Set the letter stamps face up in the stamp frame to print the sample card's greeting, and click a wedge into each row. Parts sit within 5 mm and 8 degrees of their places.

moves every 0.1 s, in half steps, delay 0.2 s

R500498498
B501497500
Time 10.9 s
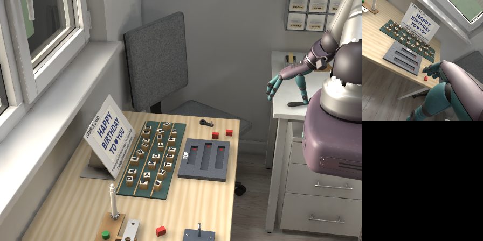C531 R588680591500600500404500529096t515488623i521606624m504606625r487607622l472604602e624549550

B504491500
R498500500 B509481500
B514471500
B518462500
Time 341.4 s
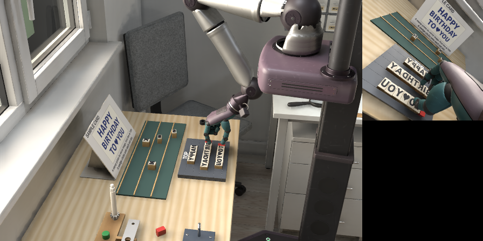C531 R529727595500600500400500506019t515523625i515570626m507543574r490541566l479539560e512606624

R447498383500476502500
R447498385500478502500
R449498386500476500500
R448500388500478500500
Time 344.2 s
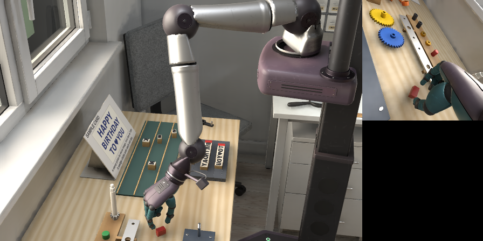C531 R485735503500600500413500450019t515523625i515570626m507543574r490541566l479539560e500604557

hold
hold
R504496503
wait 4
R502502498
R503506496
R503512496
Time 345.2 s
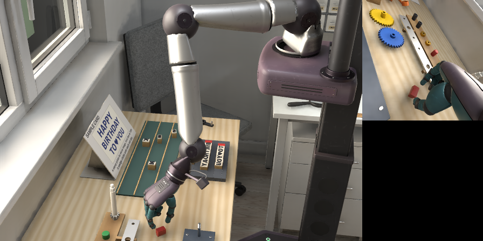C531 R485735503500600500413500450019t515523625i515570626m507543574r490541566l479539560e500604557

R500514498
R500514498
R500516500
R502516500
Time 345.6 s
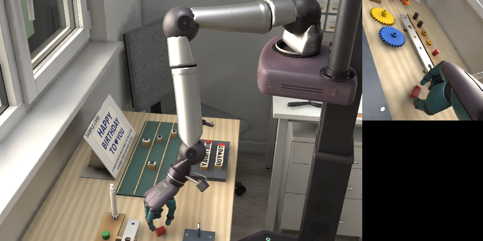C531 R485737503500600500413500450019t515523625i515570626m507543574r490541566l479539560e501606557

R502514500
hold
hold
hold
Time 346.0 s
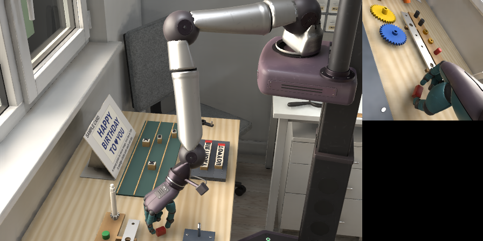C531 R485739503500600500413500450019t515523625i515570626m507543574r490541566l479539560e501608556

Rt500506500i500494500
hold
Ri500494500
Ri500496500
Rt501507498i501491498m500500499l500500499
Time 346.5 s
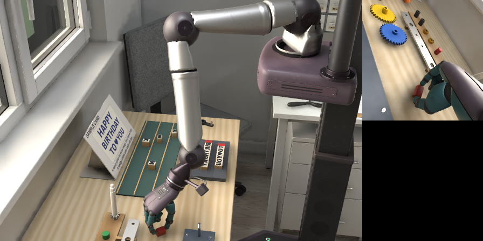C531 R485740503500600500413500450012t515528625i515566626m507543574r490541566l479539560e501608556

Rt501515496i502484495m500500497r500500497l501500497
Rt502521493i504479492
Rm500500497
Rt502522493m500500497r499500497l501500497
Rm500500497
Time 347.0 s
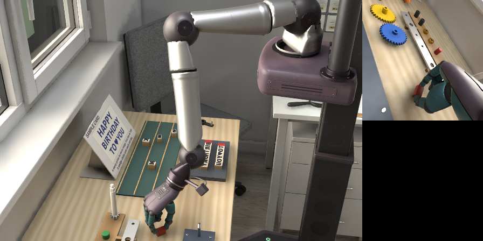C531 R485740503500600500413500450010t515529624i516563625m507543571r491541563l479539557e501608556

Ri502480493m500500497r500500497
Rm500500497r500501497l500500498
hold
Rm500500497r500501497l500501498
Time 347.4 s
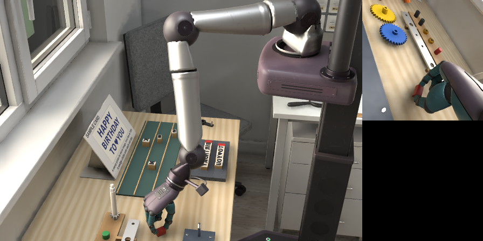C531 R485740503500600500413500450010t515529624i515563625m507544567r490541560l479539554e501608556

R502490500
R502480500
R502466500m500501498r499501498l500501499
R502452500
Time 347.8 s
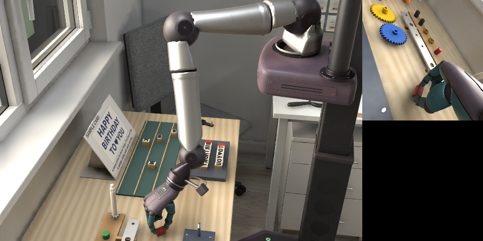C531 R485739503500600500413500450010t515529624i515564625m507544565r490541557l479540552e501607556

R503438505e498444514
R504430515m500501499r500501499l500501499
R511440542500506500500
R518458572500512500500
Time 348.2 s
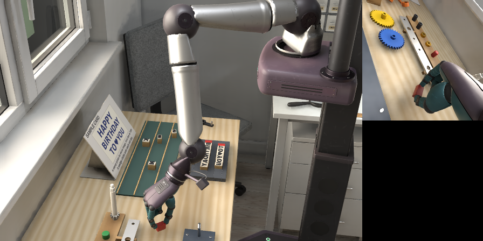C531 R485732503500600500413500450010t515529624i515564625m507545563r490542556l478541551e500600558

R526476598500518500500
R531488613500522500500
R534494620500526500500
R535496624500528500500e495504588
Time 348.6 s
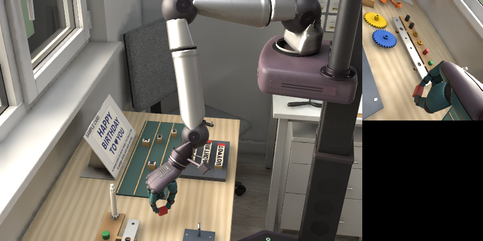C531 R487725514500600500410500456011t515529624i515564625m507545562r490543556l478542551e499594567

R535496624500528500500e498506591
R536496622500528500500e501504587
R534496618500526500500e504502580
R534498618500528500500e506502580
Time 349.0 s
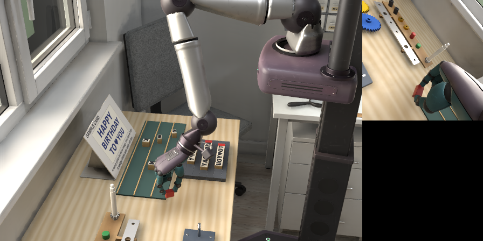C531 R492725533500600500405500470011t515529624i515564625m507545562r490543556l478542551e499595581

R534498620500528500500e512506585
R534498620500528500500
R532498621500528500500
R532496621500526500500
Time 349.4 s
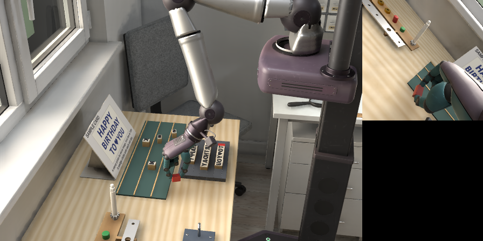C531 R497724551500600500401500484011t515529624i515564625m507545562r490543556l478542551e500596594

R531498623500526500500
R533498624500526500500
R535500624500528500500
R533500625500528500500e541494590
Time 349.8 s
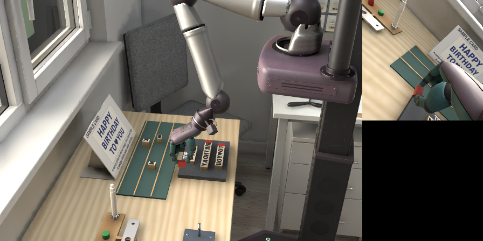C531 R502724570500600500400500499011t515529624i515564625m507545562r490543556l478542551e504595607

R533502625500524498500e546492587
R533502624500520500500
R534502620500514500500
R535504616
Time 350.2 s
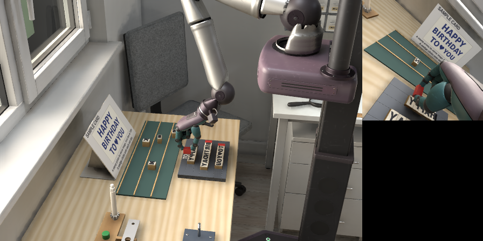C531 R506724590500600500401500513011t515529624i515564625m507545562r490543556l478542551e510594621

R531516601
R526530582
R517544552
R512550526
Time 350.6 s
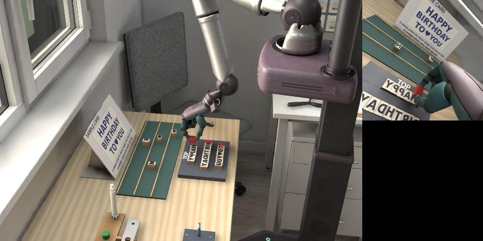C531 R511726607500600500402500518011t515529624i515564625m507545562r490543556l478542551e518594632

R507546509
R502536502
R500522500
hold
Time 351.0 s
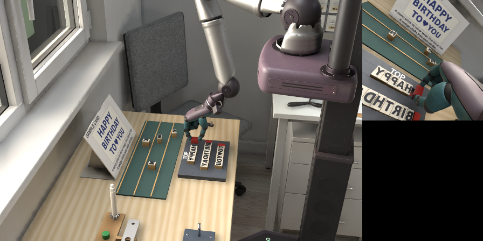C531 R512734612500600500402500518011t515529624i515564625m507545562r490543556l478542551e519601634

hold
hold
hold
hold
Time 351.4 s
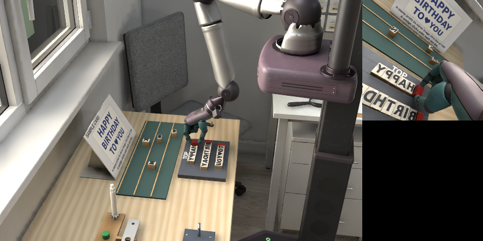C531 R512735612500600500402500518011t515529624i515564625m507545562r490543556l478542551e519602634

hold
hold
R502500498
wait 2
R501500496
R501502496
R501504496
hold
R500504498
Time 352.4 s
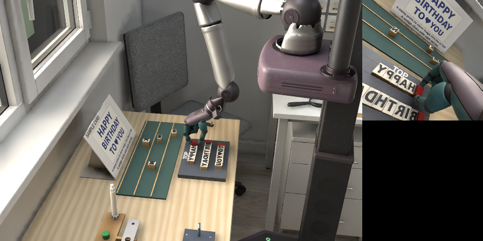C531 R512736612500600500402500518011t515529624i515564625m507545562r490543556l478542551e518603633

R500504498
hold
hold
R502500500
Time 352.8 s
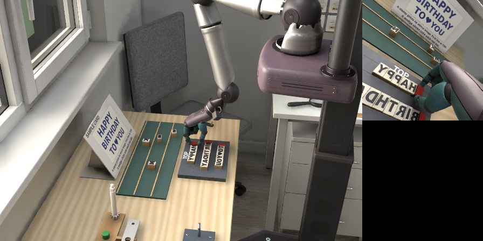C531 R512737611500600500402500518011t515529624i515564625m507545562r490543556l478542551e518604633

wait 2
R504502503500498500500
R504504503
R504506503
R502508500500498500500
R502510500
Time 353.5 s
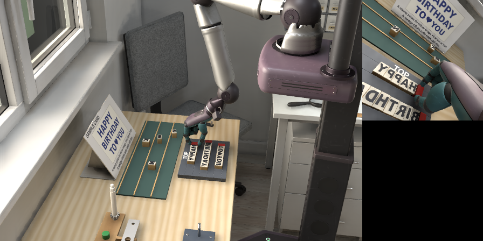C531 R512737612500600500401500517011t515529624i515564625m507545562r490543556l478542551e518604634

R502512500
R502512500
R502512500
R502514500
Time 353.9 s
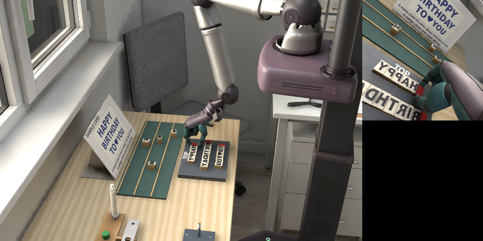C531 R512739612500600500401500516011t515529624i515563625m507545562r490543556l478542551e518605634

hold
R502516500
hold
hold
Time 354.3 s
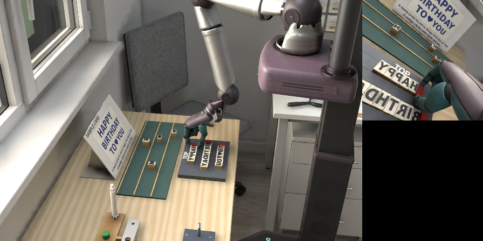C531 R512739612500600500401500516011t515529624i515563625m507545562r490543556l478542551e518606634

hold
R502512500t502516495i503484495
R502508500t501513497i502488497
R504504501t501510498i502490498
R504502501t500509498i501492498
Rt501508498i501494498m500499501r500500501l500500501
R504502501t500507499m500499502r500499502
Rt500506499i500495499m500499503r500499503l501499502
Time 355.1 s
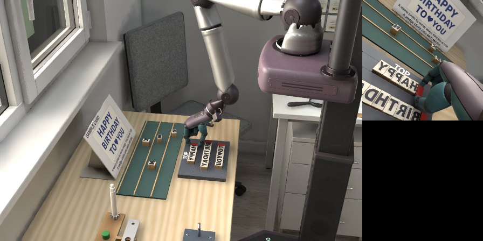C531 R512739612500600500401500516012t515528624i516563626m507545562r490543556l478542551e518605634

Rm500500503l501499502
Rt500505499i500495499m500500503r500499502l501499503
Rm499500503r500499502
Ri501495499
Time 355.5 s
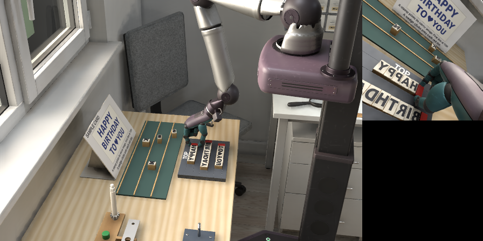C531 R512738612500600500401500516012t515528625i515564626m507544566r490541559l479540554e518605634

R502500500t500504499m500500502r500500502l500500501
Rm500500502
R502498500
Rl501499501
R504496501
R504494501r500500501
Ri500495499m500500501
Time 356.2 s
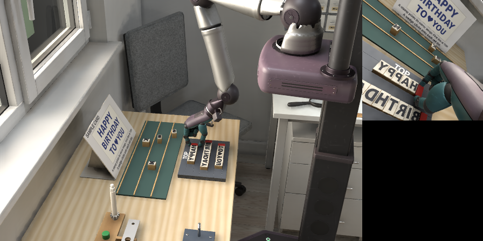C531 R512738612500600500401500516012t515527624i515564626m506544569r490541561l479540556e518605633

hold
R502496500
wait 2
Rt500502500i500497500
Rt500501500i501500500
Rt500498500i500502500
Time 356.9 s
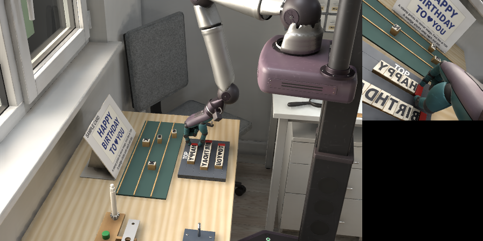C531 R512738612500600500401500516013t515527625i515566626m506544570r490541562l479539556e518605634

Rt500496500i500504500
Rt500495500i499505500
Rt500497500l500500501
Ri500502499m500500502r500500502l500500502
Ri500500499
Rm500500502r500500502l500500502
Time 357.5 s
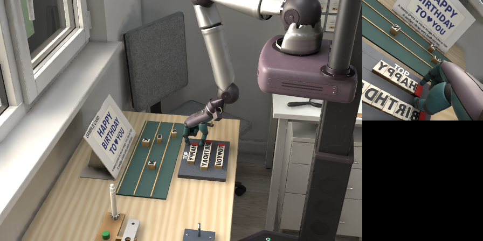C531 R512738612500600500401500516019t515523625i515571626m506544570r490541563l479539557e518604634

Rm500500502r500500502
Rl500500501
Ri500499500m500500502r500499501
Rr500499501
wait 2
R502492500
R500484500
R500472500
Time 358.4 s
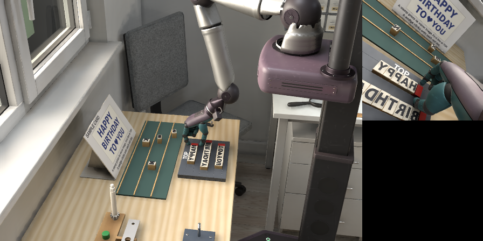C531 R512738612500600500401500516019t515523625i515570625m506544574r490540566l478539559e518604634

R500460500t500496500i500504500
R502446498
R506434501t500495500i500505500
R511426508t500488500i500512500
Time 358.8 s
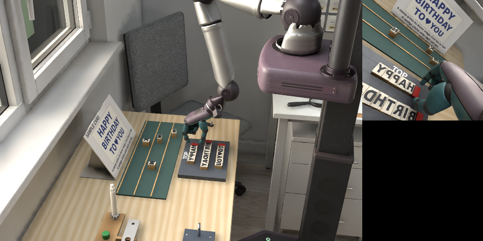C531 R512733612500600500401500516021t515522625i515572625m506544574r490540566l478539559e518599633

R518420515t500495500i500505500e525414510
R526418525t500486500i500514500e536412516
R531418532t500496500i500503500
R533422534t500486500i500514500
